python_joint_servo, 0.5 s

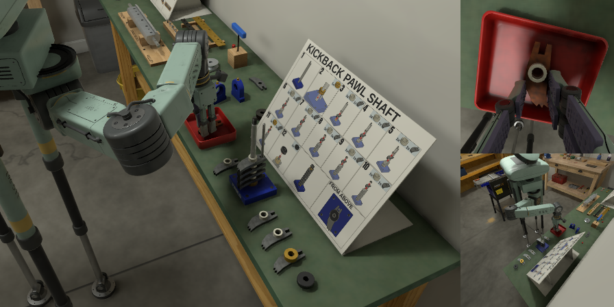R joints 58 105 -80 137 -76 83 49, 556 86 34, 7 5 -100, 52 -85 0, 26. Torso joints 618. Base. Camera 545 -843 761, 7 74 -67, 100 -9 0
arm.servo_j([1.004, 1.824, -1.395, 2.385, -1.334, 1.446, 0.847])
arm.gripper.move(0.026)
torso.move(0.618)
base.move(0.000, 0.000, 0.000)

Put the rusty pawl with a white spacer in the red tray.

arm.servo_j([1.001, 1.815, -1.425, 2.393, -1.364, 1.431, 0.855])
arm.gripper.move(0.044)
